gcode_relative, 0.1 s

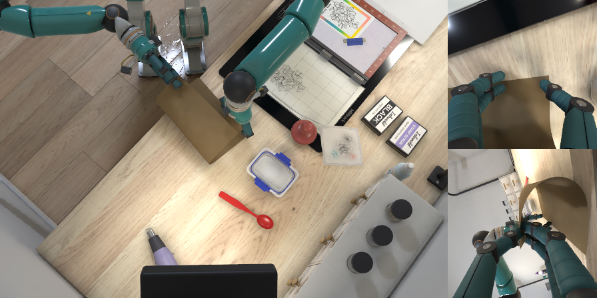R 522 37 845, 77 63 -11, -26 15 -95, 0, tips 0 -6 147, 12 4 148, -12 5 148. L 605 192 768, -2 5 -100, 91 42 0, 55, tips 0 37 145, 12 -35 147, -12 -36 147. Camera 1041 71 1995, -28 6 -96, 8 100 4

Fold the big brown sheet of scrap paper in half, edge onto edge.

T1 G91 G1 X-8.3 Y9.3 Z-10.8 A-3.1 B-2.3 C0.0 S0.0
T2 G91 G1 X0.0 Y0.0 Z0.0 A0.0 B0.0 C0.0 S58.8
